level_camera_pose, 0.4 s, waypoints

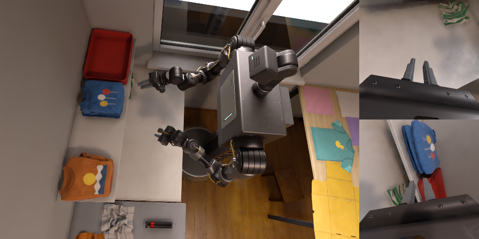R -65 1043 563, -88 46 -11, -47 -88 9, 21. L 44 1236 343, -53 78 33, 53 0 85, 21. Base. Camera 1434, 13 93 33, 99 -14 0
R484761391412546489453412509021 L511809336447578533553500585021 B500500500

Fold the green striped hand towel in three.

R488776392419558491446434552021
